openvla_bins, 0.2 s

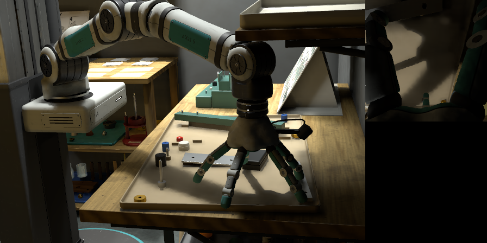R 141 131 1007, 5 96 26, -93 14 -33, 158, tips 0 -105 138, 113 -37 129, 68 93 130, -67 93 131, -114 -37 128. Base. Camera 438, -6 -96 -29

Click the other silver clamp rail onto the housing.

119 128 128 128 128 128 255 128 128 128 128 128 128 128 128 128 128 128 128 130 128 130 128 128 128
